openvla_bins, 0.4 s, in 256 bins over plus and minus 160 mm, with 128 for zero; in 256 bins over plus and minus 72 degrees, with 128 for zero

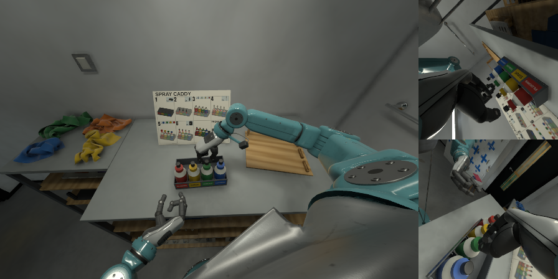R -11 86 566, 0 71 71, -98 14 -14, 5, tips 15 32 124, 16 59 126, 6 44 64. L -124 194 477, -15 -63 76, -99 11 -11, 23, tips 15 -20 124, 15 -74 125, 6 -44 74. Base. Head -32 45. Camera 616, 0 -71 -70

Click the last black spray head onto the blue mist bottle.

128 129 129 128 128 128 26 127 115 132 126 142 132 128 128 129 128 128 128 128 128 128 62 128 128 128 128 128 128 128 128 128 128 128 128 128 128
